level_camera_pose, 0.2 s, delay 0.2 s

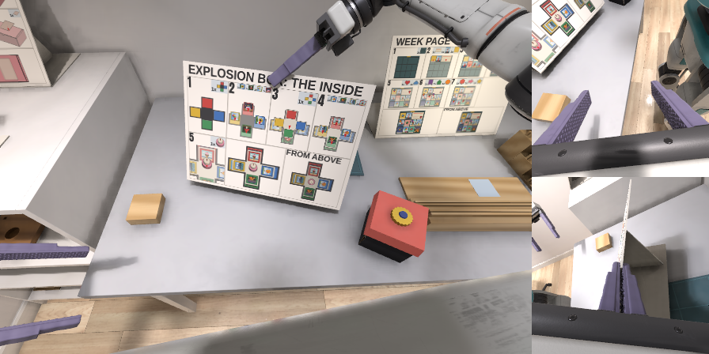R 21 281 466, -77 62 -18, 20 49 85, 3. L -310 409 81, 73 65 24, 31 0 -95, 100. Base. Head -10 54. Camera 566, 0 81 59, 100 0 0
R505570367423562482520549585003 L422602270573565524531500405100 B500500500 E500500

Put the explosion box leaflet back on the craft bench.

R496571345427561470506550586000
